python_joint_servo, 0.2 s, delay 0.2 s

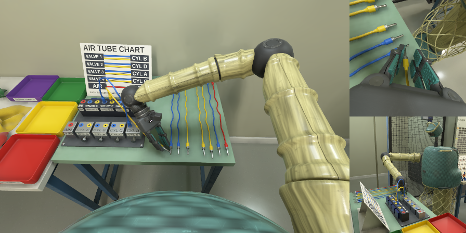R joints 96 10 70 106 119 99 -135, 487 64 858, -43 -47 -77, -73 68 0, 25. Torso joints 608. Camera 128 1 1453, 65 1 -76, 2 -100 0
arm.servo_j([1.675, 0.181, 1.223, 1.850, 2.076, 1.721, -2.363])
arm.gripper.move(0.025)
torso.move(0.608)

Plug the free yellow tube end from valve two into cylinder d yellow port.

arm.servo_j([1.671, 0.179, 1.221, 1.845, 2.072, 1.720, -2.365])
